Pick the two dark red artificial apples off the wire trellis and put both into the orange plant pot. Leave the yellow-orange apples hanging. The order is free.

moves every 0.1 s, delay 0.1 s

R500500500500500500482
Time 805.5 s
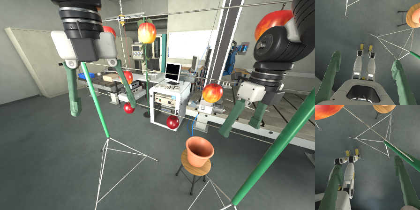C530 R573564320500600500596500528124e634477277 L468537311500600500596500528124e422464254

R491496495503497501500 L498503502500501499500
R478490488507492503500 L495509504499503497500e489501499
R468483484508489506500 L492512504499504496500e485502500
R463477483507488509500 L490512504499504496500e482506504
R462473483505488512500 L491513505499504496500e480509506
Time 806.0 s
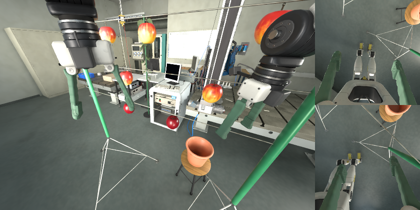C530 R563559315493599509592502540106e635476274 L466541313504600499597496524124e418465254

R463470484504488514500 L493513506499504496500
R466467483503488515500 L494512505499503496500
R470465481502488515500 L494512504500503496500
R476464479501488516500 L493512503500503496500
R481465479501488516500 L493511502500503496500
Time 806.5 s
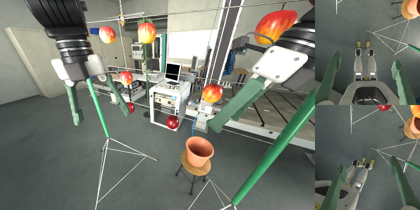C530 R545541305466593512577520560106e642480268 L462548316511599496598489517124e408470258

R488467479502488517500 L494511503500502497500
R495468478502489517500 L494511503500501498500
R502470477502490517500 L494511502500501498500
R507472476502490517500 L493510502500501498500
R512475476503491516500 L493510501499501498500
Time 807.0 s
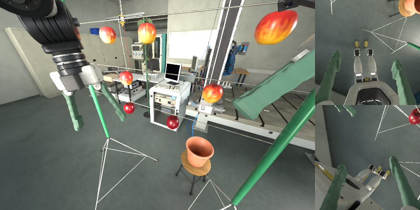C530 R541523293437577506554537575106e656499266 L458554317517599496598484514124e400475260

R517478477503492516500 L493510501499501498500
R522482478503492517500 L493509501500501498500
R525485478503492517500 L494510501
R528488480502493517500 L494510500500500499500
R529492483501494517500 L493509500499500499500
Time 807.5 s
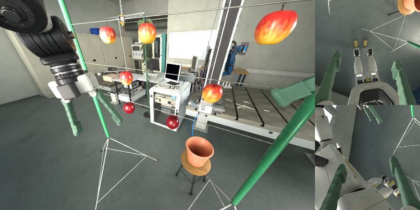C530 R552513280415553500528545585106e666533270 L454560317520598495597481513124e394479261

R529496486499494517500e489571517 L492509501499500498500
R530500489497494517500 L493510501
R529504492495494517500 L493510500
R529507496494495516500 L493509500500500499500
R529511499492495516500 L493509500
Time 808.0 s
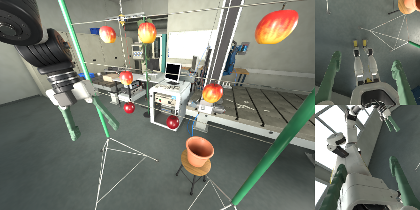C530 R569512273403520489502554584106e658573280 L451565317522597494597479513124e389483261

R528514501491495515500 L493509500499500499500
R528517504490496514500 L493509500
R528519506489497514500 L493509500500499499500
R527522507489498514500 L493509499500499499500
R526525507488499514500 L493509498
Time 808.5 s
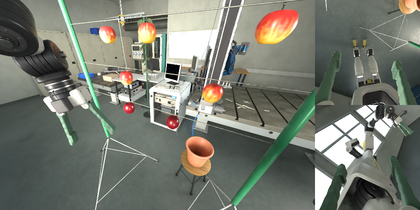C530 R585521275403487482478566572106e642604277 L447570317524597493596477514124e384487261

R524528508488500513500 L493509499
R521530509488500513500 L493509500499500499500
R517531510488500512500e483523445 L493508500
R512533509488499511500e487516435 L493508500
R507535508488499511500e489508429 L493508499500499500500
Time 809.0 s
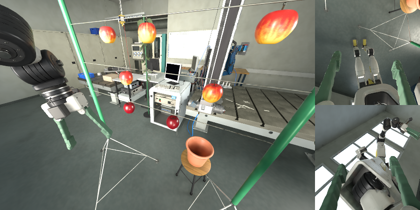C530 R597537280410458487458572555106e629623252 L443575317525596492596476514124e381490261

R503537507488499512500e489500426 L493509498
R497539505487499512500e491492428 L493509499499500499500
R491542504486498512500e489490440 L492509499
R484542504486497511500e487492455 L492509500
R478542503486497510500 L493510500499499500500
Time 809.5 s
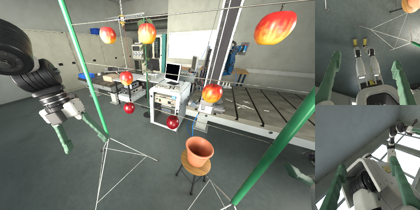C530 R595560284424435498438570535106e622624216 L439580317526596492596475515124e377493261

R473540503486496510500 L493508500
R469538503486494510500e493492476 L492508499
R465536505486493509500e495495485 L492509499
R462533509486492508500e489505497 L493509499499500500500
R460531515487490509500 L493508500
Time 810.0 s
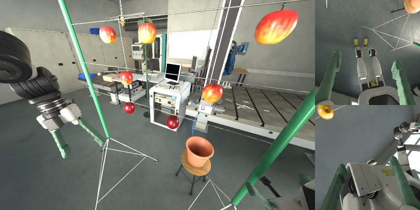C530 R579581286439421510422561510106e615621201 L435585316527596491596475516124e375496261

R459529520488489509500 L492509500499499500500
R459526524489489509500 L492508500
R460524527489489509500 L492509499499500500500
R461522531489488508500 L492509498
R464521536489488508500 L492508499499500500500
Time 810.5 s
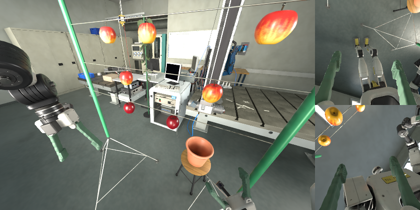C530 R556596298454413517412543481106e602631210 L430589316527596489595475517124e373499261

R468519541489489508500 L492508499
R472516545490489507500 L492509499499500500500
R475514547491489505500 L492508499e499501499
R481513550491490504500 L492508499499499501500
R485511552492492503500 L492508499
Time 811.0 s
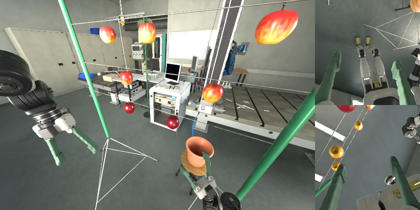C530 R540605322462411524414525455106e587639232 L426594315527596488595475518124e371501260

R488510554492493501500 L491508499499500501500
R491509554493494499500 L491508499498500500500
R495509553494496497500 L492508499498500500500
R497508550495497495500 L492508499499500501500
R498508544496497493500 L492508498499500501500
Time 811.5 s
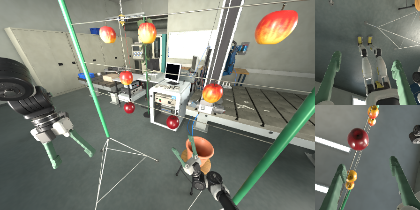C530 R535611351459414530420519443106e584639259 L421598315526595485595477519124e370503261

R499507534497498493500 L493506498
R500503517 L496503499
R500500504
hold
hold
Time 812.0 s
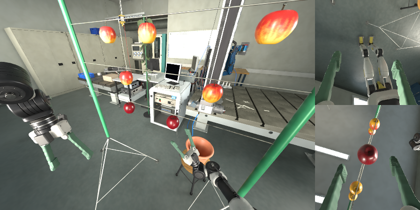C530 R535612363452418531423522440106e588635273 L419601314526595484596478519124e369504261

R500501500
R499500501
R493488504501499500500
R485473509501499499500
R480465512
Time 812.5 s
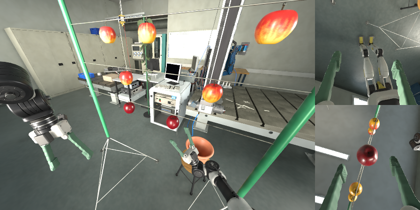C530 R532609364452418530424523440106e586635273 L419601314525595484596478519124e369504261

R479464513500499499500
R482468512501499498500
R486476509501500498460
R491486505500500499460
R496493502500499499460
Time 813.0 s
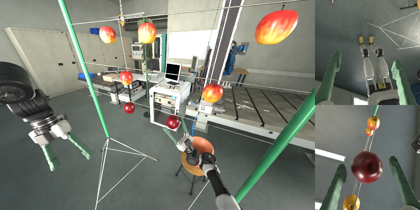C530 R523592370449419528425526439106e572636274 L419601314525595484596478519124e369504261

hold
R500500500500500500462
hold
R500500500
hold
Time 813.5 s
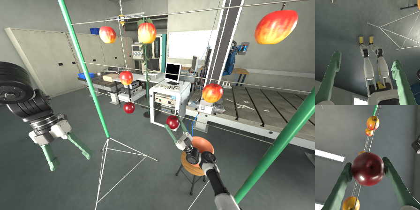C530 R522591370448419528426527439072e571635275 L419601314525595484596478519124e369504261

hold
R502504499
R504510498
R509515495
R513519495500500499500
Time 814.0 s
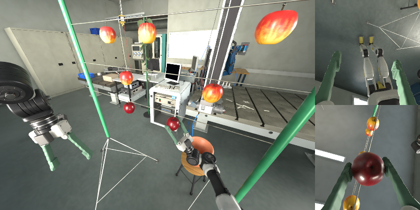C530 R523594370448419528425526439072e572635275 L419601314525595484596478519124e369504261

R509519502500502496500
R502517513500504494500
R495515524499506491500
R489515532499507488500
R485514539499509486500
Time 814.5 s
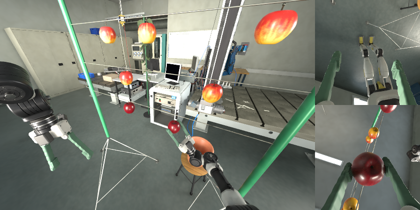C530 R525604376442425532425534444072e580634279 L419601314525595485596478519124e369504261

R483512543498510486500
R481511546498510485500
R478510549498511484500
R477509550497512484500
R476508550497512485500
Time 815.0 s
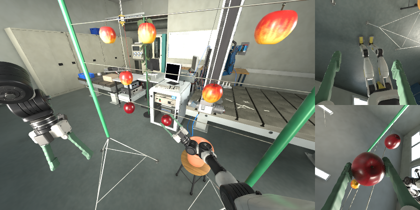C530 R514610401431443545427554458072e580626293 L419601314525595485596478519124e369504261

R476506549497512485500
R475505549496512485500
R475504549496512485500
R475503548496513486500
R475502545496513486500
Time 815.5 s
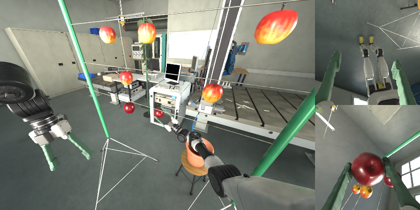C530 R502613428430464562437572470072e571617306 L419601314525595484596478519124e369504261

R477501542496513486500
R478500538496513487500
R480500532496511489500
R488499519497507494500
hold
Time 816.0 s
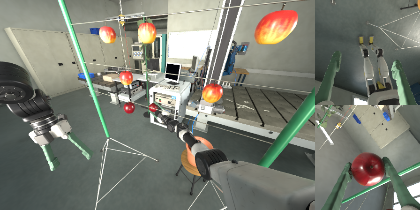C530 R490613448439483578449583478072e558605316 L419601314525595484596478519124e369504261

R500501500
R500499500
hold
R499500500
R499503500e502505499 L500503500
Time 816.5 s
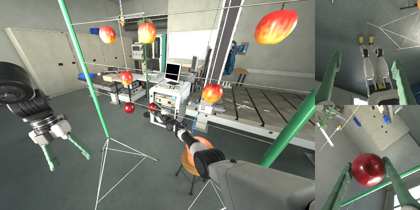C530 R490613449440484579449583478072e556604316 L419601314525595484596478519124e369504261

R500508500499500500500e501510499 L500507500499500500500e497512504
R501513500e499517498 L500510500e494520505
R500513500e497521498 L500512500e492524505
R499517499e497526497 L500516499e491528505
R499518499e497530497 L500518499e491530505
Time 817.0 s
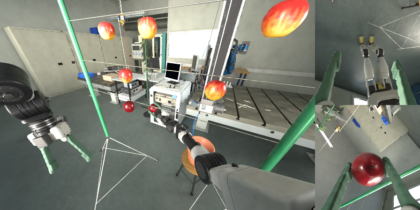C530 R491615446440485579449583477072e557606313 L420601311525595484596478519124e367507259

R500520500500500500500e497532497 L500520500e492533506
R500521500e497531498 L500522501e492534506
R500523500e497528499 L500525500e493535506
R500522501e497527499 L500524499499500500500e494533505
R500519501e498527499 L500521500e495530504
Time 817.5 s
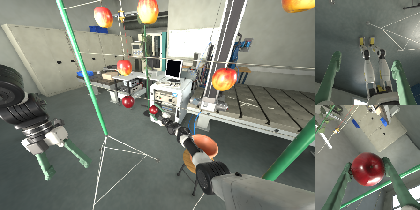C530 R492615440440486579449583477072e557610306 L421601305525595483596478519124e364513257

R500518500e498527498 L500518500e495527503
R500519499e498526498 L500519500e495528503
R500520499e498525499 L500520500e496527503
R500519500e498524499 L500520500e497524502
R500518501e498523500 L500519500e497523502
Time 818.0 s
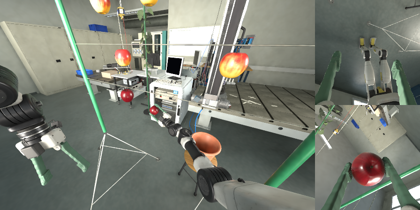C530 R493613436440486579449583477072e557612301 L422600302526595483596478519124e363516255

R500519501e498523500 L500520500e497523502
R500520500e498523500 L500521500e497523501
R500520500e498523499 L500520500e497521501
R500520500e498522499 L500520500501500500500e497521501
R500520500e498522499 L500520500e497521501
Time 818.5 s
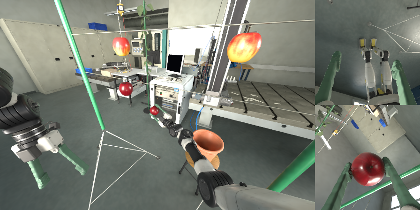C530 R494612433440485579449583477072e557613298 L423599299526595483596478519124e362517253

R500520500e499522500 L500521500500500500500e498521502
R500520500e499522500 L500521500e498521503
R500519500e498521500 L500519501e498521502
R500519500e498521500 L500519500e498520502
R500519500e498521500 L500519500e498520502
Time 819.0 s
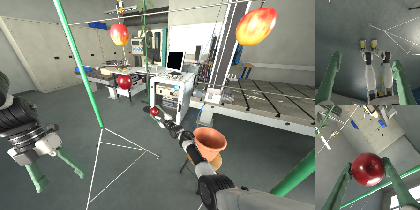C530 R495612431440485579449583477072e557614296 L424599296525595484596478519124e361518252

R500519500e498522500 L500519500e498520502
R500521500e499522500 L500521500e497521502
R500521500e499522500 L500521500e497521502
R500519500e498522500 L500519500e497521502
R500519500e498522500 L500519500e497520502
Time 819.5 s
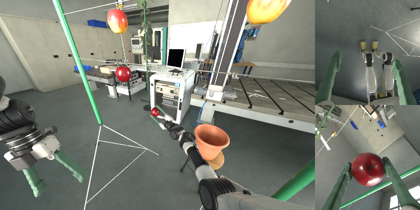C530 R496613428440485579449583477072e557615293 L425599294525595484596478519124e361518250

R500520500e498522500 L500520500e497521503
R500520500e498523500 L500520500e497521503
R500520500e498524500 L500520500e497521503
R500520500e498524500 L500520501e497521503
R500518500e497524500 L500519501e497520503
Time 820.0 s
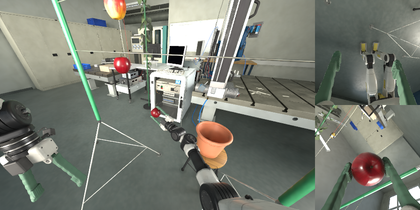C530 R497612425440485579449583477072e557616289 L426599290525595484596478519124e360518248

R500520500e497524500 L500520500e497521503
R500520500e498524500 L500520500e496522502
R500519500e498525500 L499519500e496521502
R499519500e497525500 L500520500e496521503
R500519500e497525500 L500519500e497521503
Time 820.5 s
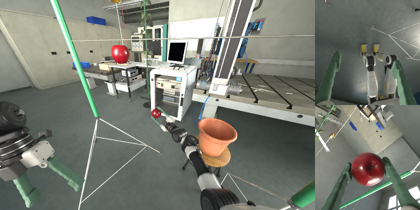C530 R498611421440486579450583477072e556618285 L427598287525595484596478519124e359518246

R501518501501500500500e497525500 L500519500e497521503
R500519500e497526500 L500519500e496521503
R500518500e497527500 L500519500e496521503
R500516500e496527500 L500517500e496521503
R500513500e496527500 L500514499e496520502
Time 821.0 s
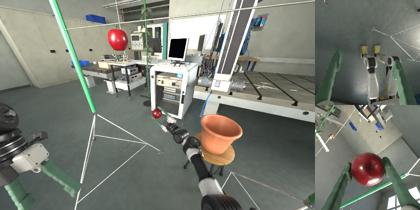C530 R499608417440485579450583477072e556619281 L428595282525595484596478519124e359516243

R499510500e497520500 L500511499e497515502
R500507500e498512500 L500508500e498509501
Re498506500 L501504500501500500500e499505501
hold
hold
